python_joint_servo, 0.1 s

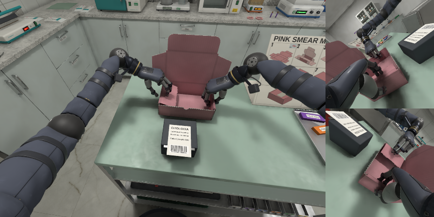R joints 76 49 -79 81 110 -66 -57, 567 -213 912, 1 -3 -100, 14 99 -3, 3, tips 17 37 123, 25 55 124, 4 55 122, -10 43 56, -22 41 50. L joints 60 12 -37 57 93 -86 -68, 598 7 941, -6 -34 -94, 12 93 -34, 35, tips 15 -22 124, 24 -72 125, 6 -73 125, -10 -40 66, -22 -39 60. Torso joints 673. Base. Head 0 49. Camera 123 1 1382, 66 0 -75, 0 -100 0
right.servo_j([1.318, 0.852, -1.381, 1.421, 1.911, -1.160, -0.992])
right.gripper.move(0.003)
right.move_thumb(0.017, 0.037, 0.123)
right.move_index(0.025, 0.055, 0.124)
right.move_middle(0.004, 0.055, 0.122)
right.move_ring(-0.010, 0.043, 0.056)
right.move_little(-0.022, 0.041, 0.050)
left.servo_j([1.039, 0.202, -0.653, 1.002, 1.623, -1.494, -1.181])
left.gripper.move(0.035)
left.move_thumb(0.015, -0.022, 0.124)
left.move_index(0.024, -0.072, 0.125)
left.move_middle(0.006, -0.073, 0.125)
left.move_ring(-0.010, -0.040, 0.066)
left.move_little(-0.022, -0.039, 0.060)
torso.move(0.673)
base.move(0.000, 0.000, 0.000)
head.move(0.002, 0.854)

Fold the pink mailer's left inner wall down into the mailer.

right.servo_j([1.301, 0.839, -1.392, 1.395, 1.907, -1.155, -1.007])
right.gripper.move(0.000)
right.move_thumb(0.021, 0.075, 0.103)
right.move_index(0.020, 0.039, 0.116)
right.move_middle(0.005, 0.039, 0.114)
left.servo_j([1.081, 0.172, -0.734, 0.975, 1.525, -1.493, -1.144])
left.gripper.move(0.036)
left.move_index(0.024, -0.073, 0.126)
left.move_middle(0.006, -0.072, 0.125)
left.move_little(-0.021, -0.039, 0.060)
torso.move(0.671)
head.move(0.003, 0.852)
